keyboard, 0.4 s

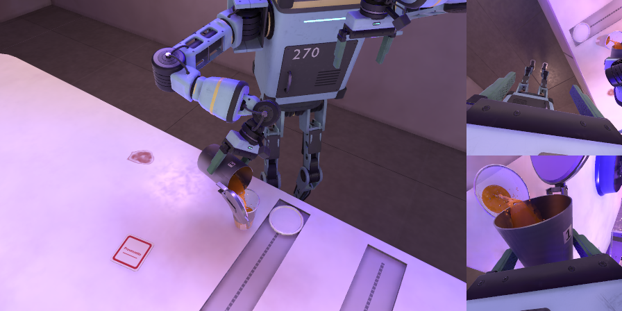R -27 690 613, -56 76 -33, -63 -65 -43, 93. L 328 424 763, 0 100 0, -98 0 -19, 110. Camera 857, 0 71 70, 100 0 0

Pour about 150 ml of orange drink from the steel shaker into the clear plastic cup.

R> i1 j1 x10
